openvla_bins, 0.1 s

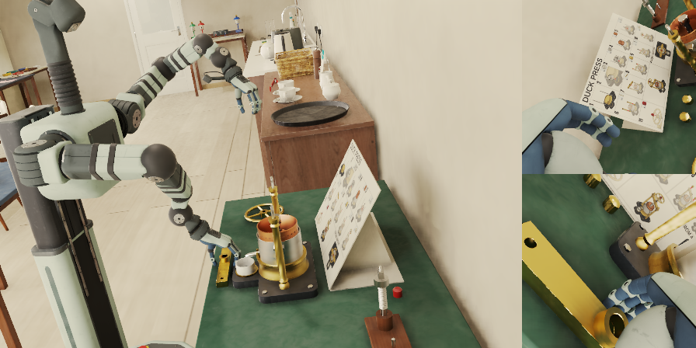R -107 260 1511, 15 93 35, 99 -13 -7, 50, tips 12 8 104, 17 70 105, 3 70 105, -10 71 102. L -41 -212 1681, 15 93 34, -78 -10 62, 39, tips 12 -14 104, 20 -65 106, 5 -65 105, -9 -34 56. Base. Camera 759, -15 -93 -34

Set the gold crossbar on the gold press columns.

127 129 128 128 128 128 158 128 128 128 128 128 128 128 128 128 128 128 128 128 128 128 128 128 128 122 128 128 128 128 128 128 128 128 128 128 128 128 128 128 128
